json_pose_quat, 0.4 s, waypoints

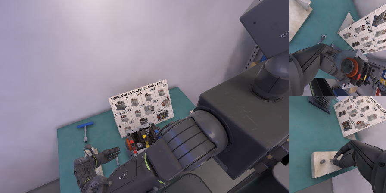R 311 -296 63, 0 0 -100, 73 68 0, 0, tips 12 31 104, 15 48 105, 5 38 52, -8 34 48, -18 34 44. L 390 326 171, -15 -99 -3, -51 4 86, 81, tips 12 11 103, 18 -89 104, 3 -90 105, -11 -90 102, -23 -87 86. Base. Camera -35 369 976, 61 -33 -72, -51 -86 -4
{"right": {"position": [0.311, -0.296, 0.063], "rotation": [0.001, -0.399, -0.917, 0.001], "gripper": 0.000, "thumb": [0.012, 0.031, 0.104], "index": [0.015, 0.048, 0.105], "middle": [0.005, 0.038, 0.052], "ring": [-0.008, 0.034, 0.048], "little": [-0.018, 0.034, 0.044]}, "left": {"position": [0.390, 0.326, 0.171], "rotation": [0.682, 0.678, -0.239, 0.133], "gripper": 0.081, "thumb": [0.012, 0.011, 0.103], "index": [0.018, -0.089, 0.104], "middle": [0.003, -0.090, 0.105], "ring": [-0.011, -0.090, 0.102], "little": [-0.023, -0.087, 0.086]}, "base": [0.000, 0.000, 0.000]}

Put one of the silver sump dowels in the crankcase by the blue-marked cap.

{"right": {"position": [0.310, -0.295, 0.076], "thumb": [0.016, 0.045, 0.099], "index": [0.016, 0.034, 0.099], "ring": [-0.009, 0.035, 0.047], "little": [-0.018, 0.035, 0.043]}, "left": {"index": [0.017, -0.089, 0.104], "middle": [0.004, -0.089, 0.105], "little": [-0.024, -0.088, 0.086]}}
